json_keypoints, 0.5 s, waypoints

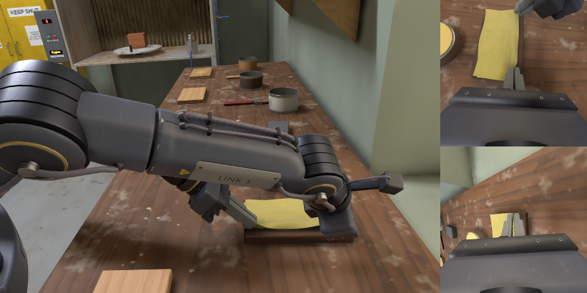R 624 -579 44, 62 3 -78, -62 -59 -52, 4. L 508 -447 42, 48 -50 -73, -72 -69 0, 2. Camera 167 -779 430, 59 68 -44, 73 -68 -7
{"right": {"points": [549.2, -583.0, 137.6, 631.4, -571.8, 50.0, 616.8, -585.8, 37.7]}, "left": {"points": [451.0, -388.0, 129.5, 500.2, -455.0, 42.4, 516.0, -440.0, 42.4]}}

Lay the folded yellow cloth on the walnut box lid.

{"right": {"points": [535.3, -592.5, 174.7, 625.7, -573.8, 94.1, 595.1, -603.2, 68.2]}, "left": {"points": [447.0, -384.1, 172.7, 485.7, -461.0, 85.4, 521.7, -426.6, 85.3]}}
